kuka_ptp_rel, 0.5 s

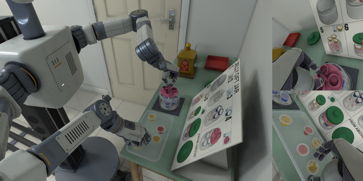R joints 96 55 -115 135 -142 61 -100, 445 -146 48, 2 1 -100, 95 30 2, 43, tips 15 18 124, 23 76 125, 6 76 125, -10 40 66, -22 39 59. L joints 96 33 -96 110 59 -99 109, 552 131 134, 0 0 -100, -84 -55 0, 0, tips 16 -36 124, 16 -54 125, 7 -45 63, -10 -43 56, -22 -42 51. Torso joints 602. Base. Camera 568 -510 602, -22 76 -61, 97 22 -8

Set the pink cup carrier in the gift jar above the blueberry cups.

R: GRIP(43.0)
L: PTP_REL {A1 -0.27, A2 1.03, A3 -1.17, A4 2.26, A5 -3.81, A6 2.20, A7 -1.78}
L: GRIP(0.4)
